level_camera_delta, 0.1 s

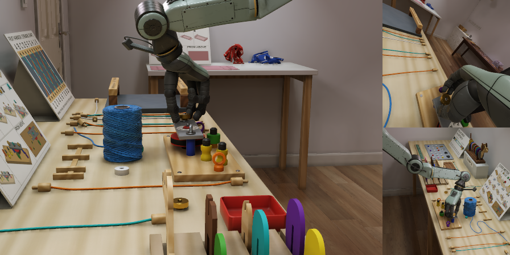R -16 236 1244, 0 100 1, 71 0 71, 38, tips 20 29 148, 31 83 150, 8 88 151, -13 49 80. Camera 318, 0 21 98, 100 -1 0

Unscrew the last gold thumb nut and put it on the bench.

R500500497498509499497t500500500i500500500m500493498r500500500
